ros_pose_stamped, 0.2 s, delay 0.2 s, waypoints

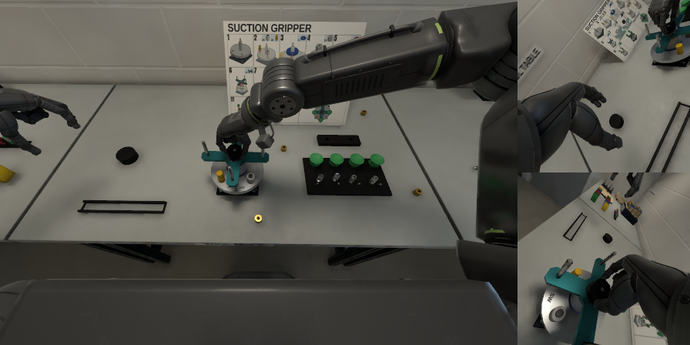R 416 61 132, 0 0 -100, 28 96 0, 17, tips 7 19 104, 16 62 105, 5 36 56, -8 34 51, -18 33 46. L 380 400 222, 0 0 -100, -91 42 0, 64, tips 12 -1 105, 20 -78 105, 5 -78 105, -9 -34 56, -18 -33 50. Base. Head 0 57. Camera 121 3 494, 54 0 -84, 0 -100 0
right_pose: {position: {x: 0.4165, y: 0.0605, z: 0.1316}, orientation: {x: 0.140, y: 0.990, z: 0.000, w: 0.002}}
right_gripper: {position: 0.0170}
right_thumb: {thumb_x: 0.0069, thumb_y: 0.0195, thumb_z: 0.1038}
right_index: {index_x: 0.0164, index_y: 0.0619, index_z: 0.1054}
right_middle: {middle_x: 0.0054, middle_y: 0.0364, middle_z: 0.0556}
right_ring: {ring_x: -0.0085, ring_y: 0.0336, ring_z: 0.0510}
right_little: {little_x: -0.0176, little_y: 0.0334, little_z: 0.0458}
left_pose: {position: {x: 0.3799, y: 0.4001, z: 0.2218}, orientation: {x: 0.538, y: -0.843, z: 0.000, w: 0.001}}
left_gripper: {position: 0.0641}
left_thumb: {thumb_x: 0.0124, thumb_y: -0.0012, thumb_z: 0.1046}
left_index: {index_x: 0.0195, index_y: -0.0779, index_z: 0.1053}
left_middle: {middle_x: 0.0049, middle_y: -0.0778, middle_z: 0.1054}
left_ring: {ring_x: -0.0086, ring_y: -0.0341, ring_z: 0.0555}
left_little: {little_x: -0.0180, little_y: -0.0326, little_z: 0.0499}
base: {forward: 0.0000, left: 0.0000, turn_left: 0.000}
head: {pan: 0.001, tilt: 0.999}

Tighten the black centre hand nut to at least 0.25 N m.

right_pose: {position: {x: 0.4183, y: 0.0599, z: 0.1317}, orientation: {x: 0.216, y: 0.977, z: -0.001, w: 0.001}}
right_gripper: {position: 0.0021}
right_thumb: {thumb_x: 0.0194, thumb_y: 0.0529, thumb_z: 0.0899}
right_index: {index_x: 0.0175, index_y: 0.0281, index_z: 0.0914}
right_middle: {middle_x: 0.0054, middle_y: 0.0363, middle_z: 0.0544}
right_ring: {ring_x: -0.0086, ring_y: 0.0337, ring_z: 0.0499}
right_little: {little_x: -0.0175, little_y: 0.0335, little_z: 0.0441}
left_pose: {position: {x: 0.3803, y: 0.4002, z: 0.2216}, orientation: {x: 0.538, y: -0.843, z: 0.000, w: 0.001}}
left_gripper: {position: 0.0646}
left_thumb: {thumb_x: 0.0124, thumb_y: -0.0008, thumb_z: 0.1046}
left_index: {index_x: 0.0195, index_y: -0.0783, index_z: 0.1053}
left_middle: {middle_x: 0.0049, middle_y: -0.0776, middle_z: 0.1054}
left_ring: {ring_x: -0.0086, ring_y: -0.0341, ring_z: 0.0556}
left_little: {little_x: -0.0178, little_y: -0.0325, little_z: 0.0499}
base: {forward: -0.0001, left: 0.0003, turn_left: 0.000}
head: {pan: -0.007, tilt: 0.996}
